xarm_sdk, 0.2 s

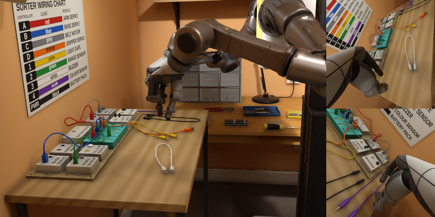R 553 -180 116, 5 -7 -100, 92 38 2, 15, tips 16 28 122, 18 71 124, 7 47 81, -11 44 71. L 400 519 223, 12 12 -99, -70 71 0, 10, tips 15 -32 134, 17 -69 135, 7 -47 80, -11 -43 71. Base. Camera 215 1546 545, 17 -94 -28, -99 -17 -4
right.set_servo_cartesian([553.1, -179.6, 115.9, 178.8, 4.5, 112.4])
right.set_gripper_position(124)
right.move_thumb(15.9, 27.5, 122.2)
right.move_index(18.2, 70.7, 123.9)
right.move_middle(6.8, 47.0, 80.6)
right.move_ring(-10.9, 43.5, 71.4)
left.set_servo_cartesian([399.9, 518.9, 223.1, 179.9, 9.9, -135.4])
left.set_gripper_position(86)
left.move_thumb(15.4, -31.6, 134.2)
left.move_index(16.6, -69.4, 135.2)
left.move_middle(7.0, -47.2, 80.2)
left.move_ring(-10.6, -43.4, 71.2)
base.move(0.0, 0.0, 0.0)

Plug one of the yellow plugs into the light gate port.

right.set_servo_cartesian([538.9, -122.3, 110.4, 178.9, -3.6, 120.0])
right.set_gripper_position(79)
right.move_thumb(16.4, 32.5, 121.7)
right.move_index(18.2, 66.8, 122.9)
right.move_middle(6.7, 47.0, 80.6)
right.move_ring(-10.8, 43.5, 71.5)
left.set_servo_cartesian([399.7, 518.7, 223.2, 179.8, 9.9, -135.4])
left.set_gripper_position(84)
left.move_thumb(15.3, -31.6, 134.2)
left.move_index(16.4, -69.5, 135.1)
left.move_middle(7.0, -47.3, 80.3)
left.move_ring(-10.6, -43.6, 71.0)
